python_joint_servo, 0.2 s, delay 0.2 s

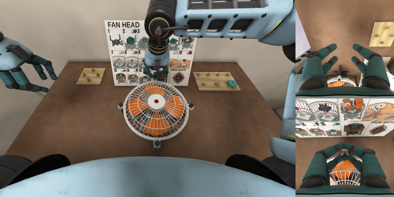R joints 119 24 -100 105 -80 83 -10, 452 -31 144, 27 -1 -96, -1 -100 1, 0, tips 19 -7 128, 19 5 128, -19 14 131, -19 -13 130. L joints 136 83 -104 120 -69 114 39, 344 350 196, 0 0 -100, 100 -3 0, 36, tips 19 26 131, 19 -26 131, -19 -26 131, -19 26 131. Torso joints 577. Base. Head 0 57. Camera 123 2 444, 54 0 -84, 0 -100 0
right.servo_j([2.078, 0.417, -1.746, 1.839, -1.391, 1.450, -0.173])
right.gripper.move(0.000)
right.move_thumb(0.019, -0.007, 0.128)
right.move_index(0.019, 0.005, 0.128)
right.move_middle(-0.019, 0.014, 0.131)
right.move_ring(-0.019, -0.013, 0.130)
left.servo_j([2.366, 1.454, -1.814, 2.087, -1.203, 1.994, 0.675])
left.gripper.move(0.036)
left.move_thumb(0.019, 0.026, 0.131)
left.move_index(0.019, -0.026, 0.131)
left.move_middle(-0.019, -0.026, 0.131)
left.move_ring(-0.019, 0.026, 0.131)
torso.move(0.577)
base.move(0.000, 0.000, 0.000)
head.move(0.001, 1.000)

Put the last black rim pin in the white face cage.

right.servo_j([2.065, 0.423, -1.747, 1.841, -1.388, 1.442, -0.174])
right.move_thumb(0.019, -0.003, 0.127)
right.move_index(0.019, 0.000, 0.125)
right.move_middle(-0.019, -0.002, 0.124)
right.move_ring(-0.019, 0.002, 0.125)
